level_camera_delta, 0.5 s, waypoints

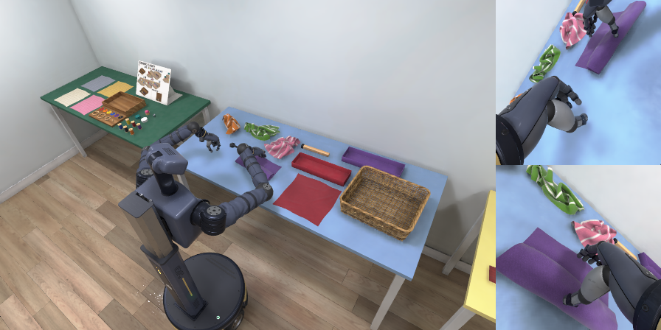R -82 1292 1405, 4 100 6, 59 -8 80, 84, tips 15 -3 124, 21 95 126, 4 96 125, -12 96 121, -27 95 107. L -342 1234 1468, -8 100 -3, -92 -8 -39, 10, tips 15 -29 124, 15 -65 125, 6 -43 74, -10 -40 66, -21 -39 59. Base. Camera 1336, -7 69 72, 99 10 0

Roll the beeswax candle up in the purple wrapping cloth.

R492487486499502501472t500512501i500484500m500486500r500484500l500487502 L500500500500500500501t500500500i500500500m500500500r500500500l500500500 B500500500
